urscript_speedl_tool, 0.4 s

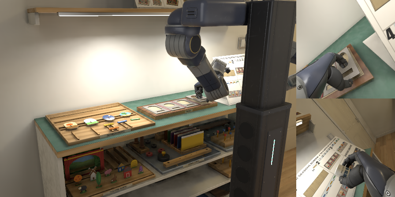R 630 334 1575, -68 17 71, 72 0 69, 31, tips 15 21 124, 24 67 125, 6 68 125, -10 42 58, -21 41 53. L 315 451 1554, 0 100 0, 53 0 -85, 44, tips 15 -16 124, 24 -75 125, 6 -75 125, -10 -41 58, -21 -41 52. Base. Camera 1337, 0 28 96, 100 1 0

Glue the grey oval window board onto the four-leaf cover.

speedl(in_tool([0.000, 0.000, 0.000, 0.00, 0.00, 0.00]), a=5) # right
rq_move(211) # right
set_thumb([0.000, 0.000, 0.000]) # right
set_index([0.000, 0.000, 0.000]) # right
set_middle([0.000, 0.000, 0.000]) # right
set_ring([0.000, 0.000, 0.000]) # right
set_little([0.000, 0.000, 0.000]) # right
speedl(in_tool([0.002, -0.001, 0.003, -0.02, -0.03, -0.02]), a=5) # left
rq_move(178) # left
set_thumb([0.000, 0.000, 0.000]) # left
set_index([0.000, 0.000, 0.000]) # left
set_middle([0.000, 0.000, 0.000]) # left
set_ring([0.000, 0.000, 0.000]) # left
set_little([0.000, 0.000, 0.000]) # left
set_base([0.000, 0.000, 0.000])
